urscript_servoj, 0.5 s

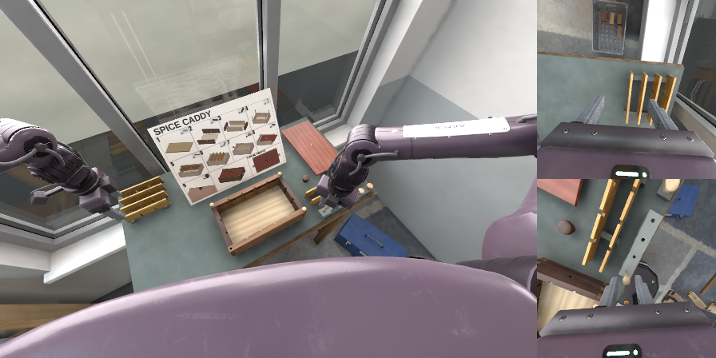R joints 96 58 -125 120 -62 -12 7, 362 -246 103, 0 0 -100, -63 -77 0, 30. L joints 102 70 -120 97 -71 1 46, 442 408 150, 0 0 -100, 94 34 0, 78. Torso joints 834. Base. Camera 123 -10 710, 52 -8 -85, -15 -99 0
servoj([1.6719, 1.0206, -2.1767, 2.0917, -1.0823, -0.2060, 0.1189]) # right
rq_move(186) # right
servoj([1.7747, 1.2292, -2.0939, 1.6929, -1.2373, 0.0243, 0.8012]) # left
rq_move(74) # left
set_torso([0.834])
set_base([0.000, 0.000, 0.0000])

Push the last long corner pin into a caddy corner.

servoj([1.6582, 1.0160, -2.1801, 2.0805, -1.0710, -0.2133, 0.1120]) # right
rq_move(255) # right
